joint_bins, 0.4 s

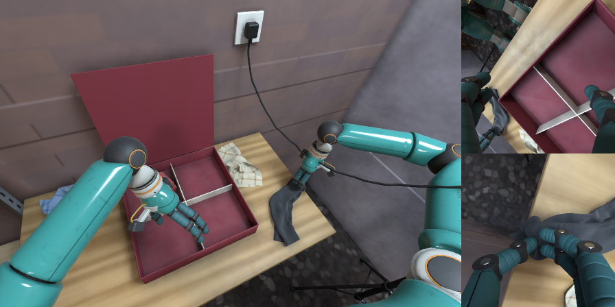R joints 100 93 -69 109 103 -79 -67, 488 -319 772, -4 13 -99, -28 95 13, 2, tips 0 -9 144, 12 9 146, -12 9 146. L joints 120 67 -66 92 122 -101 -86, 486 144 906, -31 -22 -93, 76 54 -38, 120, tips 0 70 145, 12 -68 146, -12 -68 146. Torso joints 303. Base. Camera 252 190 1447, 53 -39 -75, -51 -85 8

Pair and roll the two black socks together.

147 127 121 137 128 119 143 60 128 121 128 128 135 128 128 135 128 128 128 128 128 128 128 128 243 128 128 128 128 128 128 128 128 128 128 128 128 128
